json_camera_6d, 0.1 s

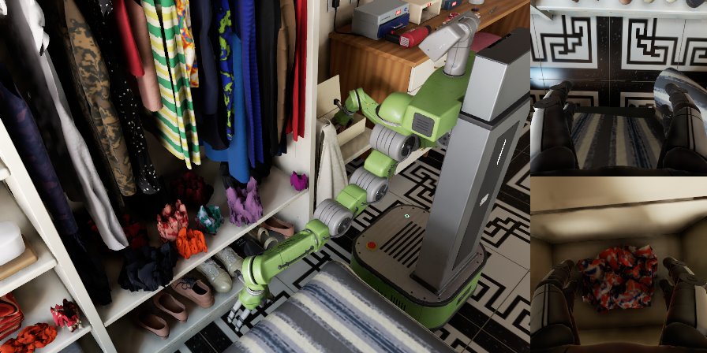R 346 -237 2200, -26 44 86, 78 -42 45, 126, tips 18 -71 147, 18 71 147, -18 72 147, -18 -73 147. L -42 429 1438, -9 67 74, 74 -45 49, 126, tips 18 74 147, 18 -74 147, -18 -74 147, -18 74 147. Camera 1262, -5 -77 -64
{"right": {"position": [0.346, -0.237, 2.200], "rotation": [-0.564, -0.791, 0.237, 0.784, -0.423, 0.455], "gripper": 0.126, "thumb": [0.018, -0.071, 0.147], "index": [0.018, 0.071, 0.147], "middle": [-0.018, 0.072, 0.147], "ring": [-0.018, -0.073, 0.147]}, "left": {"position": [-0.042, 0.429, 1.438], "rotation": [-0.662, -0.594, 0.457, 0.745, -0.451, 0.492], "gripper": 0.126, "thumb": [0.018, 0.074, 0.147], "index": [0.018, -0.074, 0.147], "middle": [-0.018, -0.074, 0.147], "ring": [-0.018, 0.074, 0.147]}}

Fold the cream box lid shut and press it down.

{"right": {"position": [0.346, -0.237, 2.200], "rotation": [-0.564, -0.791, 0.237, 0.784, -0.423, 0.455], "gripper": 0.125, "thumb": [0.018, -0.071, 0.147], "index": [0.018, 0.071, 0.147], "middle": [-0.018, 0.071, 0.147], "ring": [-0.018, -0.071, 0.147]}, "left": {"position": [-0.042, 0.429, 1.438], "rotation": [-0.662, -0.594, 0.457, 0.745, -0.451, 0.492], "gripper": 0.126, "thumb": [0.018, 0.074, 0.147], "index": [0.018, -0.074, 0.147], "middle": [-0.018, -0.074, 0.147], "ring": [-0.018, 0.074, 0.147]}}
